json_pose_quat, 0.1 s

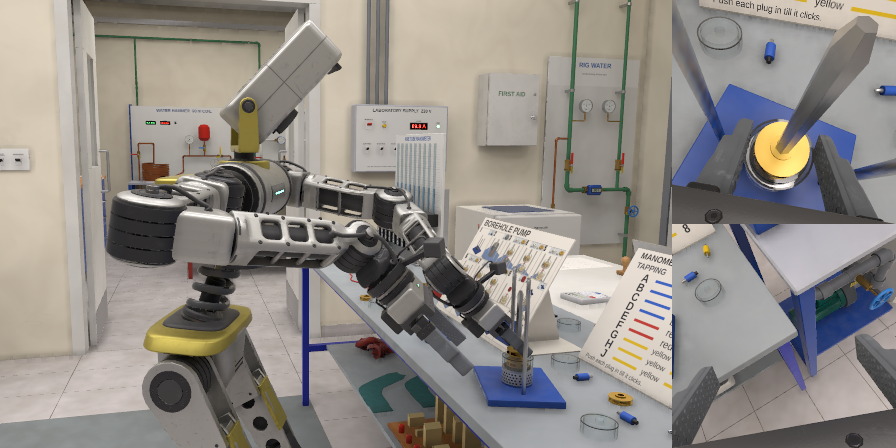R 453 -360 186, 72 0 -69, 0 -100 0, 110. L 593 -45 91, 70 18 -69, 25 -97 0, 50. Base. Camera 381 -1194 476, -12 98 -13, 99 13 1
{"right": {"position": [0.453, -0.360, 0.186], "rotation": [0.002, 0.920, 0.000, 0.391], "gripper": 0.110}, "left": {"position": [0.593, -0.045, 0.091], "rotation": [0.048, -0.913, -0.114, -0.389], "gripper": 0.050}, "base": [0.000, 0.000, 0.000]}

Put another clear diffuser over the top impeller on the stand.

{"right": {"position": [0.458, -0.356, 0.183], "gripper": 0.082}, "left": {"position": [0.585, -0.046, 0.091], "gripper": 0.056}}
